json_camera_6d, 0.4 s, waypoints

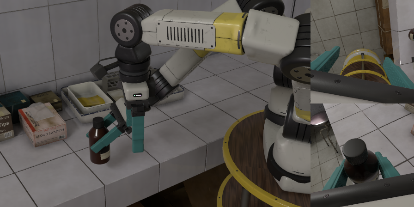R -179 110 1284, -77 64 6, -32 -46 83, 59. L -48 69 1021, -1 87 49, -17 -48 86, 100. Camera 841, 2 -88 -48
{"right": {"position": [-0.179, 0.110, 1.284], "rotation": [-0.559, -0.615, -0.556, -0.319, -0.460, 0.829], "gripper": 0.059}, "left": {"position": [-0.048, 0.069, 1.021], "rotation": [-0.985, 0.071, -0.157, -0.171, -0.480, 0.860], "gripper": 0.100}}

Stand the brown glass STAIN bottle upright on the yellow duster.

{"right": {"position": [-0.191, 0.037, 1.317], "rotation": [-0.569, -0.643, -0.512, -0.230, -0.474, 0.850], "gripper": 0.040}, "left": {"position": [-0.048, 0.069, 1.021], "rotation": [-0.985, 0.071, -0.157, -0.172, -0.480, 0.860], "gripper": 0.100}}
